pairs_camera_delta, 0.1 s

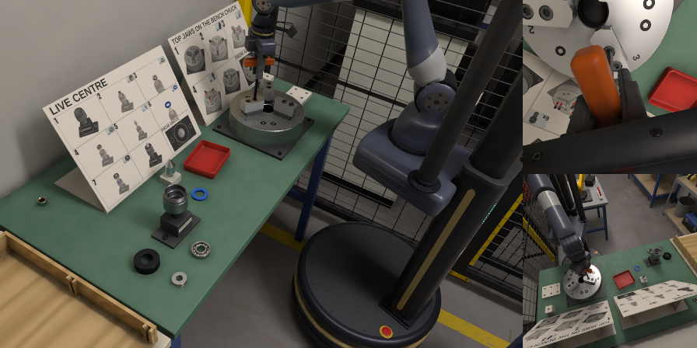R -11 -308 1291, -12 73 67, 35 66 -66, 20. Base. Camera 863, 11 -73 -67

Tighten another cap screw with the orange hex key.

position x=+1 y=+0 z=+0 rotation rx=+3.1 ry=-20.4 rz=-18.9 grip=-19 | base forward=+0 left=+0 turn_left=+0.0
